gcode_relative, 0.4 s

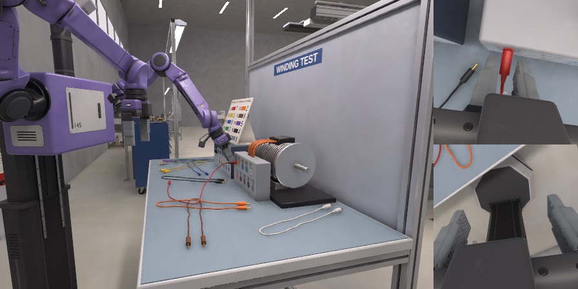R 351 -77 258, 0 0 -100, 0 -100 0, 94. L 611 309 124, 44 19 -88, 38 -92 0, 22. Base. Camera 708 -796 351, -14 98 -14, 99 14 -1

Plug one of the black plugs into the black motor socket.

T2 G91 G1 X-50.8 Y4.6 Z12.4 A-2.2 B4.8 C-10.2 S22.3
